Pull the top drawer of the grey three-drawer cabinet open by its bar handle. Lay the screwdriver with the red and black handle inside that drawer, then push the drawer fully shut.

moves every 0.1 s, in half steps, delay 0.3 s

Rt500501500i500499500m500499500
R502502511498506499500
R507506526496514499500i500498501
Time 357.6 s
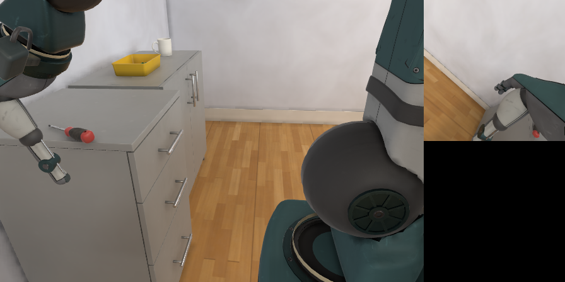C527 R436546323500600499401500516096t515488623i521606624m504606625e546460310

R516512556489530498500t500501501m500498500
R525520589483548496500t500503501i500498501m500499500
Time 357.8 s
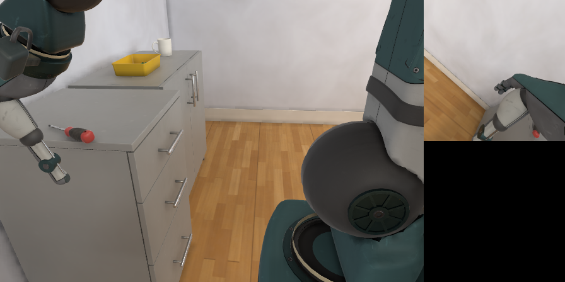C527 R436546323500600499401500516096t515489623i521605625m504606625e546460310

R531528616480562494500t500506502i500496501
R535532631479570496500t500511502i500494501m500498500
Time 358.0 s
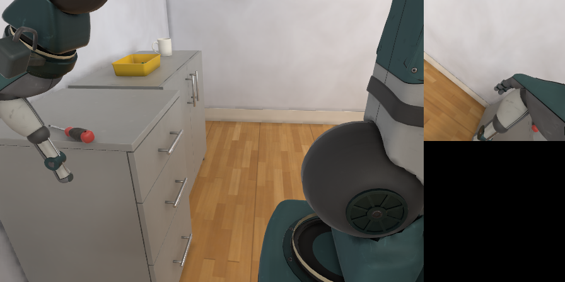C527 R436547326500600497403501523096t515489623i521604625m504605625e546460310

R539532636479572498500t500503500i500496500m500495500
R542530640479572498500t500501499i500498499m500495500
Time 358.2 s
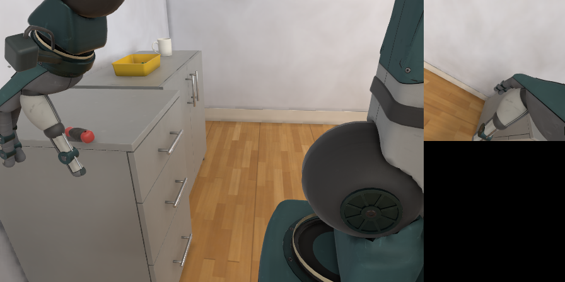C527 R439549335501600490409505541096t515490624i521603625m504604625e545460309

R542530640479570498500t500499499i500498499m500495500
R543532641480570501500t500503500i500498500m500498500
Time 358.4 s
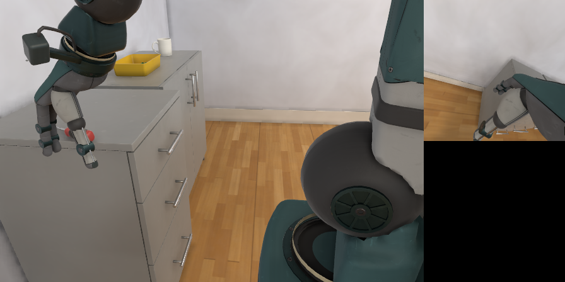C527 R442552348499598482422510561088t515497626i521598626m504603625e541460308

R547532639482570502500t500515501i500490501m500494500
R550532638483568503500t500505500i500496500m500498500
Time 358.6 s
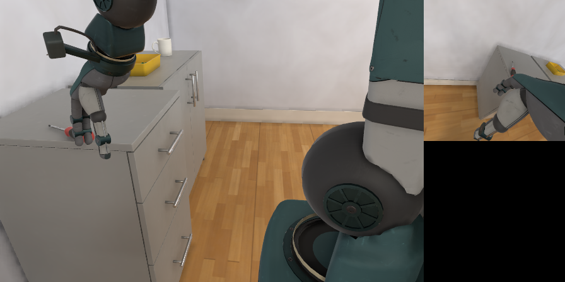C527 R445555360494597475439516578087t515497625i521597625m504600625e536459310

R548532637483564503500t500513500i500490500m500494500
R548534637483562503500t500498499i500500499m500495500
